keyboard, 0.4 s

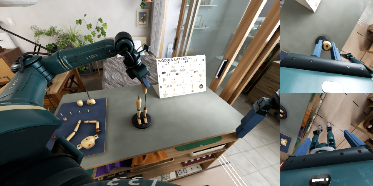R 268 207 99, 0 100 0, 85 0 -52, 110. L 24 285 430, 37 90 22, 50 1 -87, 28. Base. Head 31 38. Camera 570, 0 62 78, 100 0 0

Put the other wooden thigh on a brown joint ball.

L> d5 f3 w6 x6
